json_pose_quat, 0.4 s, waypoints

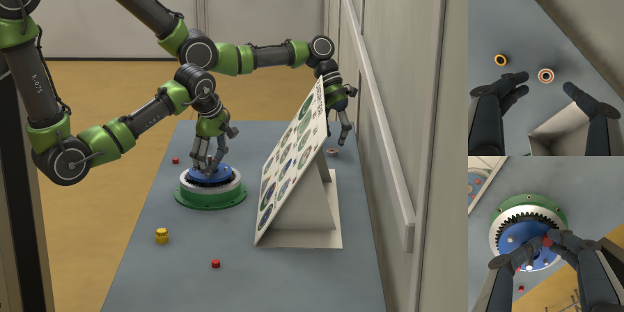R 395 99 89, -10 -6 -99, -55 -83 11, 7, tips 0 -13 145, 12 10 146, -12 11 146. L 679 418 58, 0 0 -100, 67 -74 0, 51, tips 0 35 145, 12 -34 146, -12 -33 147. Base. Camera 748 -1570 852, -16 91 -39, 99 16 -2
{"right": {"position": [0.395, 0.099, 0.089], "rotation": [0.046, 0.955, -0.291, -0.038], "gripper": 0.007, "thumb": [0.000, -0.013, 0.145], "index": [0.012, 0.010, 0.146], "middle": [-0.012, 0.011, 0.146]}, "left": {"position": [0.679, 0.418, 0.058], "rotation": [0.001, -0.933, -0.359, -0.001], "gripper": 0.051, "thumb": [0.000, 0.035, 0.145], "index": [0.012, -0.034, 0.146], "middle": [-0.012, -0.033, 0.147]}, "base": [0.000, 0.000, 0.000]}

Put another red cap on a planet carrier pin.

{"right": {"position": [0.395, 0.099, 0.083], "rotation": [0.047, 0.955, -0.291, -0.037], "gripper": 0.000, "thumb": [0.000, -0.001, 0.141], "index": [0.012, 0.002, 0.142], "middle": [-0.012, 0.001, 0.142]}, "left": {"gripper": 0.052, "thumb": [0.000, 0.034, 0.145], "middle": [-0.012, -0.034, 0.147]}}
